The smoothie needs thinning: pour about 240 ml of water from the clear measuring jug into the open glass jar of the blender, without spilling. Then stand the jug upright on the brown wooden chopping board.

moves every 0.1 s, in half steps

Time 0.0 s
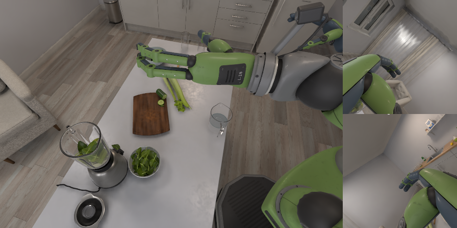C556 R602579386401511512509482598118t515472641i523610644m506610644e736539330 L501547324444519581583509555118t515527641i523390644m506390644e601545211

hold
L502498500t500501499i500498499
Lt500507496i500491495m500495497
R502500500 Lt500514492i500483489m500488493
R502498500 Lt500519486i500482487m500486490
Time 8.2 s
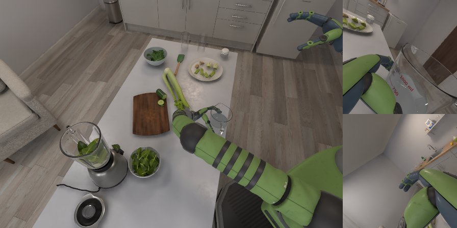C556 R602580386401511511509482598118t515472641i523610644m506610644e736539330 L566724388581550468464500407118t516536637i523383640m506383640e519633316

Lt500498501i500505503m500505503
Lt500497502i500505503m500505503
Lt500497501i500505502m500505502
Li500505502m500505502
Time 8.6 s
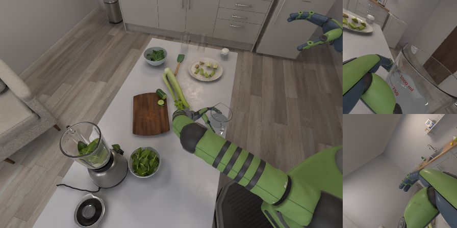C556 R602580386401511511509482598118t515472641i523610644m506610644e736539330 L566724388581550468464500407118t516533638i523389643m506389643e519633316

Lt500496502i500505501m500505501
Li500504500m500505500
Li500505500m500505500
Lt499495502i500505500m500505500
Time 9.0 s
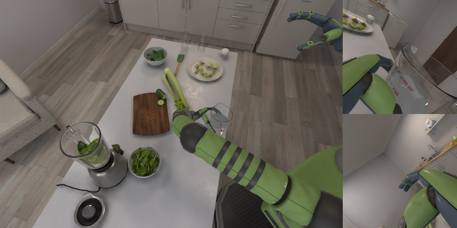C556 R602580386401511511509482598118t515472641i523610644m506610644e736539330 L566724388581550468464500407118t516529640i523394643m506395644e519633316

Li500501500m500501500
Lm500499500
Lt500497501
Lt500493501m500499500
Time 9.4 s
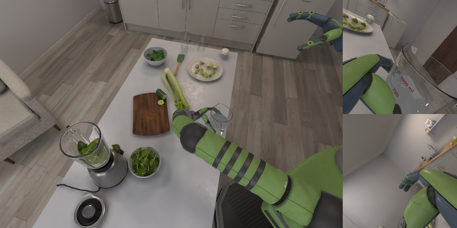C556 R602579386401511511509482598118t515472641i523610644m506610644e736539330 L566724388581550468464500407115t515524642i523395644m506394644e519633316

Lt500491501
hold
Lt500495503
Lt500494501
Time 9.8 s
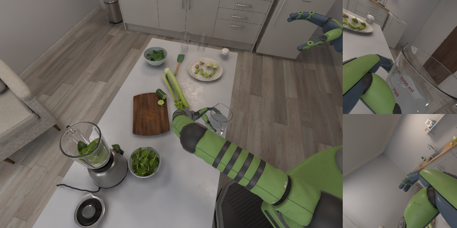C556 R602579386401511511509482598118t515472641i523610644m506610644e736539330 L566724388581550468464500407108t515517644i523394643m506394644e519633316

Lt500490504i500505501m500502500
Lt500481501i499513501m500506500
Lt501473501i499520501m500510500
Lt501471501i499521501m500511500
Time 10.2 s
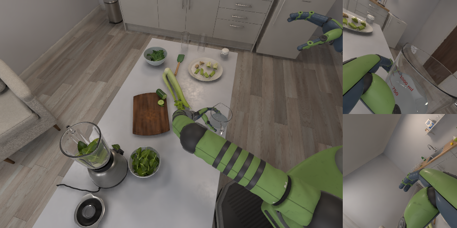C556 R602580386401511511509482598118t515472641i523610644m506610644e736539330 L566724388581550468463500407102t515512644i523395643m506395644e519633316

hold
Lt501474501i499522501
hold
L502500500
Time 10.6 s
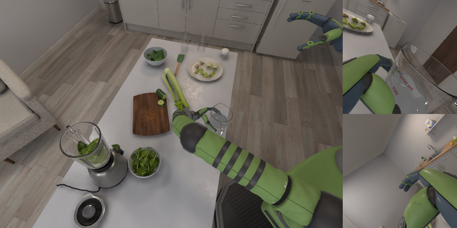C556 R602580386401511511509482598118t515472641i523610644m506610644e736539330 L566724388581550468463500407102t515512644i523395643m506395643e520633316

hold
hold
L500490498
L500480498
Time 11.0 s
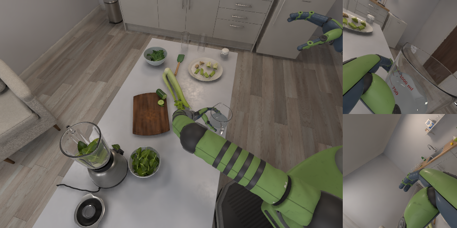C556 R602580386401511511509482598118t515472641i523610644m506610644e736539330 L566723388581550468463500407102t514511644i523395643m506395643e520633316

L498460496
L496442497t504475501
L491422491500498500500
L484406486500494500500
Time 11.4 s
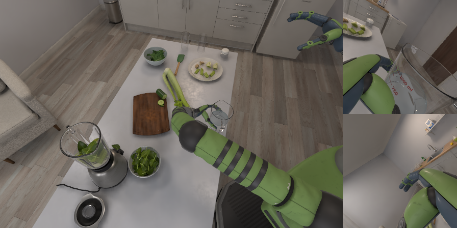C556 R602579386401511511509482598118t515472641i523610644m506610644e736540330 L565714387581550469464500407102t513511644i523395643m506394643e518626314

L470392473500488500500
L457384463500482500500
L446384452500474500500
L441388447500468500500
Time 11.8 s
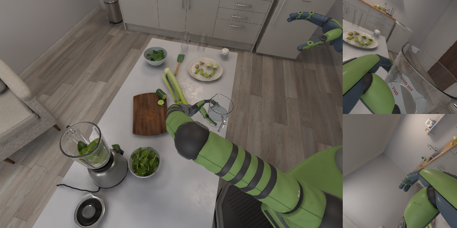C556 R602579386401511511509482598118t515472641i523610644m506610644e736539330 L558694381584550479476500403102t514511644i523395643m506394643e515608301

L438396441500462498500t505475501
L436404437500460498500
L434410436500458498500
L434414436500458500500
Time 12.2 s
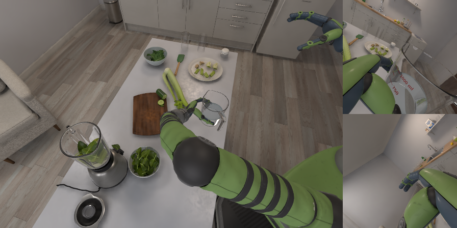C556 R602579386401511511509482598118t515472641i523610644m506610644e736539330 L546678371587550501502500400102t515511645i523395643m506394643e514591281

L434420438500458500500
L436426437500458500500
L436432437500458498500
L436436437498460498500
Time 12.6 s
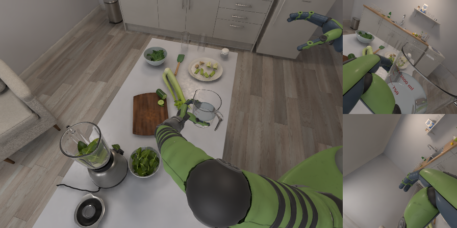C556 R602579386401511511509482598118t515472641i523610644m506610644e736539330 L534665362583550524528499404102t515511645i523395643m506394643e519576262

L436438437496460497500
L438440439495460495500
L440442439493460491500
L440444443491460489500
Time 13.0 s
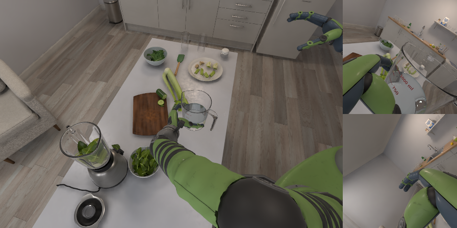C556 R602579386401511511509482598118t515472641i523610644m506610644e736539330 L522655352577548542551494414102t515511645i523395643m506394643e529565251

L439444445490460487500
L437446445490462485500
L437446445490462483500
L439450445490464483500
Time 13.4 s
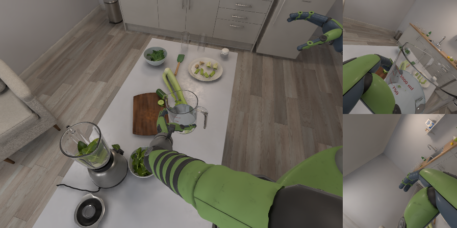C556 R602580386401511511509482598118t515472641i523610644m506610644e736539330 L510646343569545557569483430102t515511645i523395643m506394643e539556247

L441452445492464481500t502476501i498523501
L441454445491464479500
L439452447493466477500
L435452448493466475500
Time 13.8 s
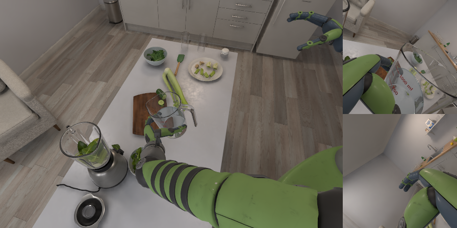C556 R602580386401511511509482598118t515472641i523610644m506610644e736539330 L498638335561539569579470447102t514511644i522394643m505394643e547550245

L433452450495468474500
L429454448495468472500
L427454451496472470500
L421454449498474468500
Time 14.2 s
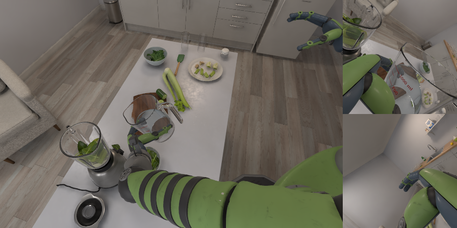C556 R602579386401511511509482598118t515472641i523610644m506610644e736539330 L484630326553532579581454464102t514511644i522394643m505394643e549549244

L418458454498480470500
L418464458499484472500
L425470467499492478500
L436476476500496482500
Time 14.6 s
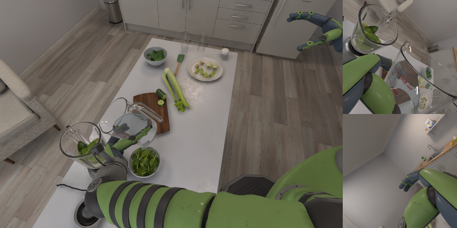C556 R602580386401511511509482598118t515472641i523610644m506610644e736539330 L469624320551524583575440471102t514511645i522394643m505394643e544553243

L454482486
L469488492501500496500
L485492496
hold
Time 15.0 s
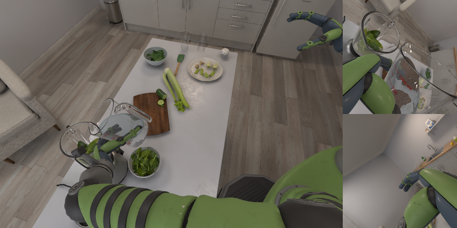C556 R602579386401511511509482598118t515472641i523610644m506610644e736539330 L464623318552522583573438471102t515511645i522394643m505394643e539556244

hold
hold
hold
hold
